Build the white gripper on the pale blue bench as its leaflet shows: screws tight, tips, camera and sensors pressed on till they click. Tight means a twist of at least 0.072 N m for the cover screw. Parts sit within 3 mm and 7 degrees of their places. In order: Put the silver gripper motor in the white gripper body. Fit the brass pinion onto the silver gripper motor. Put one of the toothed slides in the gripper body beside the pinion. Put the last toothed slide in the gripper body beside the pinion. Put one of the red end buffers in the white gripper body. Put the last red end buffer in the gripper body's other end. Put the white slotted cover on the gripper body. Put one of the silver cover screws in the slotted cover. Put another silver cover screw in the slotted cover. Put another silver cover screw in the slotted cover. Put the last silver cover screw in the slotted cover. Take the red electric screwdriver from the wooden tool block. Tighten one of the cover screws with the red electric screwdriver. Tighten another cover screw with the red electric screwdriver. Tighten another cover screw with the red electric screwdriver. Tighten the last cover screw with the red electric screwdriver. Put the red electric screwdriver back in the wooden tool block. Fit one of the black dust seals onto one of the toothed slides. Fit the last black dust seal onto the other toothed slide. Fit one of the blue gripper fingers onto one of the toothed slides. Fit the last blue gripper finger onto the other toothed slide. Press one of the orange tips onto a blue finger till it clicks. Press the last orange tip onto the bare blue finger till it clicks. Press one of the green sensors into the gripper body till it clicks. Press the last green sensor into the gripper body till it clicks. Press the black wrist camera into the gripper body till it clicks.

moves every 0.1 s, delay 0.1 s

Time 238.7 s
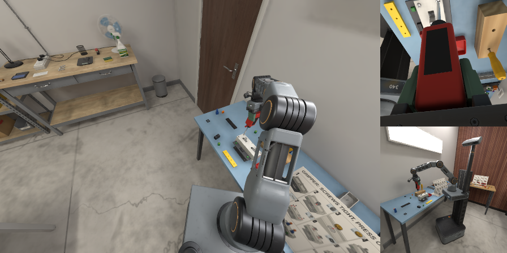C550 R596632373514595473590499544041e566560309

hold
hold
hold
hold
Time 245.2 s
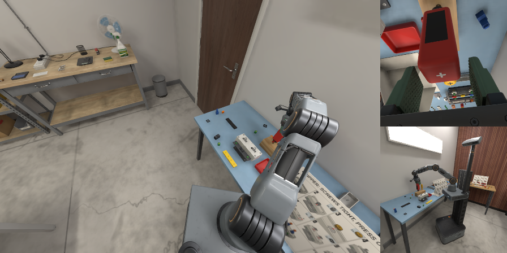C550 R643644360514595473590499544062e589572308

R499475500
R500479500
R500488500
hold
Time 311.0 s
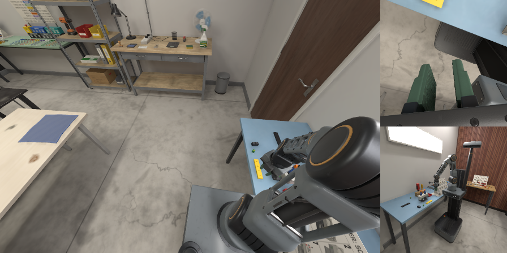C550 R596652306501600501543500410025e560537265

hold
hold
R503501509501497499511 B500500500
R506504520502494498500
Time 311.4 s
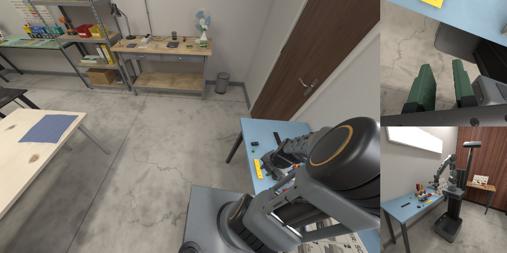C550 R596652306501600501543500410025e560537265

R510514532502491497500
R513524539503489496500
R514530544504487496500
R513531544504487496500
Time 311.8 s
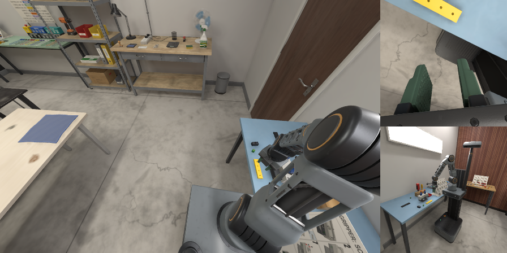C550 R599657318505600504553501415036e566540275

R513531544504487495500
R514530544504488495500
R514530544504487495500
R513531543504487495500
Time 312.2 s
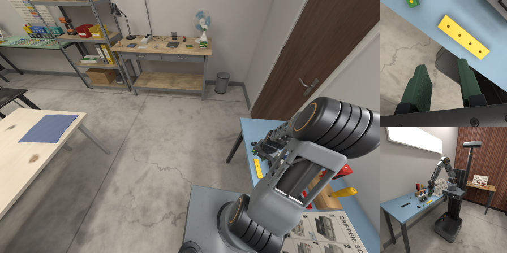C550 R605670336509599510568501427036e575550292

R512532540504488496500
R510532535504490497500
R507530523503494498500
R504526511502497498500
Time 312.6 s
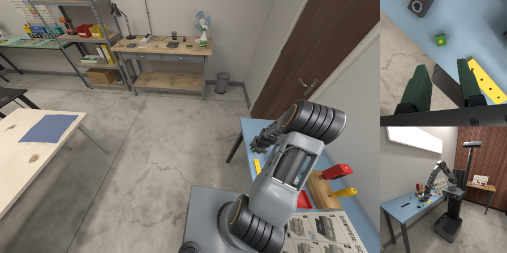C550 R609683352512598517579501439036e581563305

R501515504
R500505501
R500500500500500500500
hold
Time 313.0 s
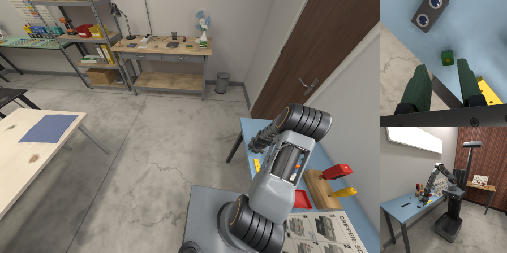C550 R610690356513597519581500441036e582568309

hold
R503507500
R506514500
R506517501
R504514501
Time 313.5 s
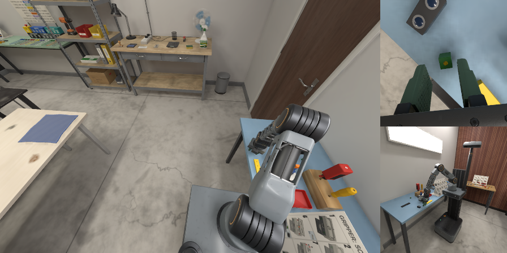C550 R612693356513597518581500441036e584571311

R501508500
hold
hold
R500500500500500500464
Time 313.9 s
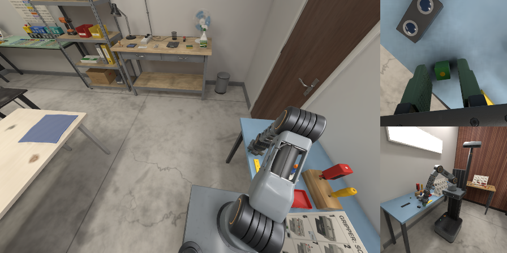C550 R612697356513597519581500441036e585574312

hold
hold
hold
hold
hold
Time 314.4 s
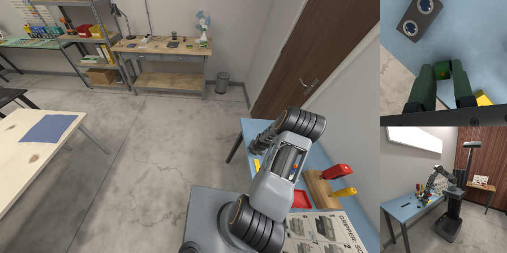C550 R612697356513597519581500441019e585574312

hold
hold
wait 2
R503487497500504500500
R507475494500510500500
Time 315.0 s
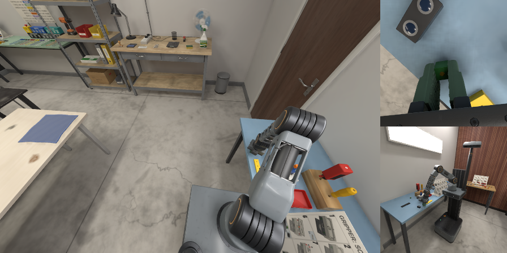C550 R612697356513597519581500441015e585574312

R513469489500519500500
R518471484500528500500
R520471481500532500500
R520472480500533500500
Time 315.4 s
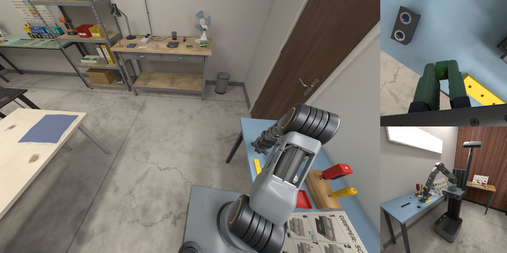C550 R617686352517597515564500423015e584566306

R521471481500534500500
R521472481500534500500
R520473481500533500500
R519477482500530500500
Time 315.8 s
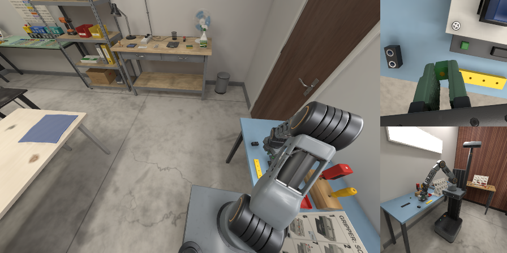C550 R626674344522597506521501402015e584559299

R512494489499520500500
R505512496
R500515500
R500506501
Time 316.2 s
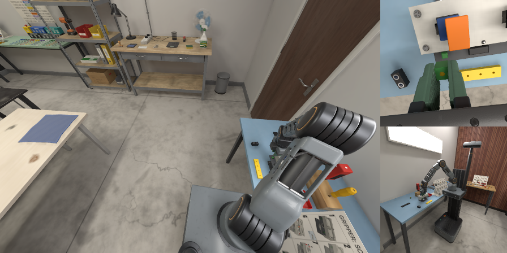C550 R631671339523597498491500400015e585558297

R500500500501500500500
hold
hold
R499507500
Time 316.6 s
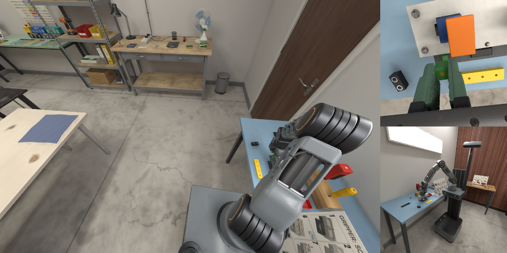C550 R631672339523597499491501400015e586559297

R499514499500501499500
R499517499
R499513499
R499508500
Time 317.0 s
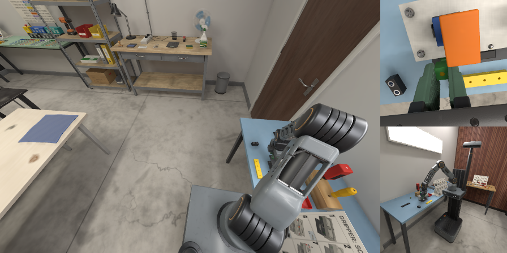C550 R631677338524597498490501400015e587561299

hold
hold
hold
R500504499
R500508499
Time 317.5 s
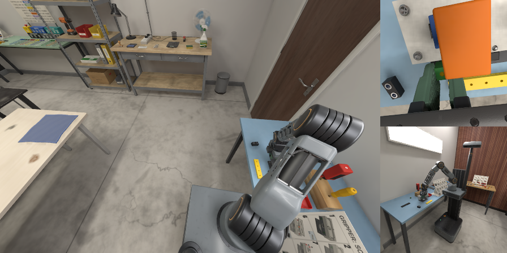C550 R631679339524597499490501400015e587562300

R501507499
hold
hold
hold
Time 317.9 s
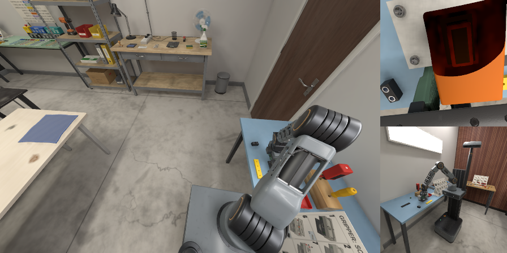C550 R631681338524597499490501400015e588563301

R499503500
R499505500
R499507500
R499507500
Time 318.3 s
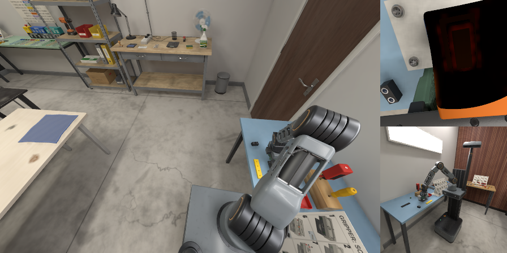C550 R631682338524597499490501400015e588564301

hold
R499507500
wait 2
R499505500
R499503500499500501515
R499503500500500501511
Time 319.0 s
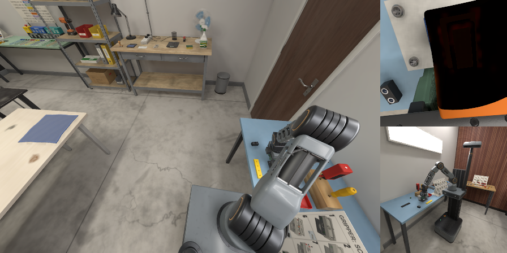C550 R631682339524597499490501400015e589564302

hold
R499503500500500500500
hold
hold
